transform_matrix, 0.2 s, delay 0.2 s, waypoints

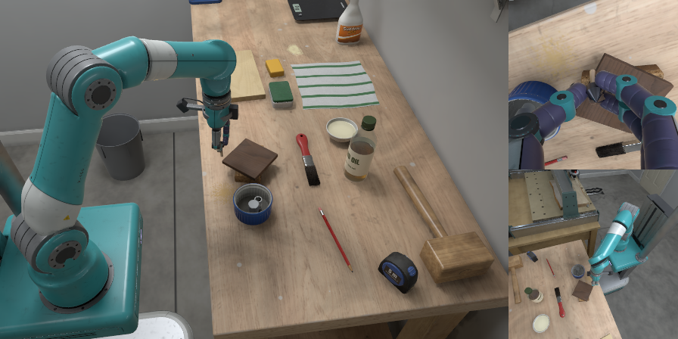R 379 247 112, 0 1 -100, 27 96 1, 6, tips 0 -11 122, 10 8 123, -10 10 123. Camera 360 -470 813, 9 66 -74, 99 -13 0
matrix: -0.963 0.269 -0.001 0.379 0.269 0.963 0.007 0.247 0.003 0.007 -1.000 0.112; gripper: 0.006; thumb: 0.000 -0.011 0.122; index: 0.010 0.008 0.123; middle: -0.010 0.010 0.123

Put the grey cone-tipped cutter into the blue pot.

matrix: -0.951 0.310 0.003 0.418 0.310 0.951 -0.004 0.138 -0.004 -0.002 -1.000 0.106; gripper: 0.000; thumb: 0.000 -0.004 0.119; index: 0.010 0.001 0.120; middle: -0.010 0.005 0.121
